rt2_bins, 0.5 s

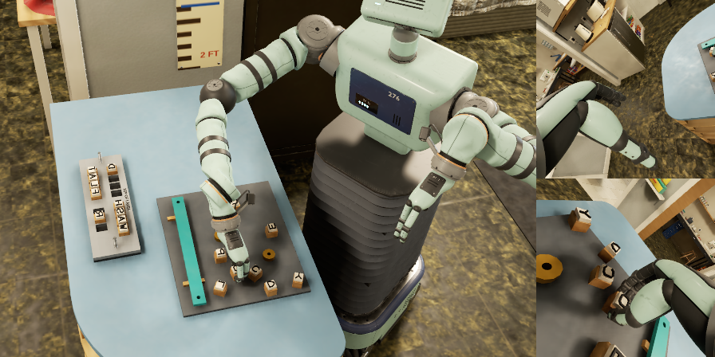R 624 -23 33, 0 0 -100, 47 88 0, 22, tips 12 20 105, 18 54 105, 4 55 105. L 484 284 336, 0 0 -100, -100 0 0, 81, tips 13 10 103, 18 -89 104, 3 -90 105. Base. Camera 1359 541 1308, -57 -39 -72, -63 77 8

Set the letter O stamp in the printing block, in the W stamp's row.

0 128 128 141 128 128 128 236 129 133 126 127 124 127 128 126 126 128 128 128 128 128 128 0 128 128 128 128 128 128 128 128 128 128 128 128
